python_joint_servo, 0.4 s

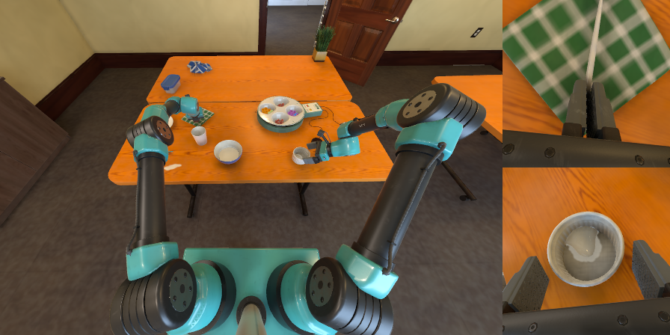R joints 21 48 94 53 47 46, 610 -296 57, 28 76 -59, 94 -35 0, 94. L joints 14 73 39 150 -33 15, 915 346 37, 52 13 -84, 24 -97 0, 6. Camera 42 0 750, 57 0 -82, 0 -100 0
right.servo_j([0.364, 0.834, 1.641, 0.926, 0.812, 0.800])
right.gripper.move(0.094)
left.servo_j([0.238, 1.268, 0.678, 2.617, -0.581, 0.253])
left.gripper.move(0.006)

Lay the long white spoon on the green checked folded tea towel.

right.servo_j([0.341, 0.658, 1.706, 0.754, 0.777, 1.026])
left.servo_j([0.239, 1.272, 0.673, 2.620, -0.588, 0.251])
left.gripper.move(0.000)
